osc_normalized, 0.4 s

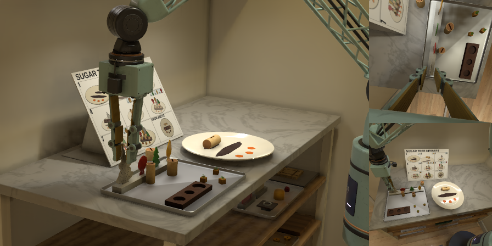R 825 404 107, 0 1 -100, -91 42 0, 29. Base. Camera 583 1933 608, 6 -96 -26, -100 -7 4

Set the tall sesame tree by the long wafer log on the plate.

[0.000, 0.000, -0.105, -0.002, 0.006, 0.001, 0.78, 0.000, 0.000, 0.000]
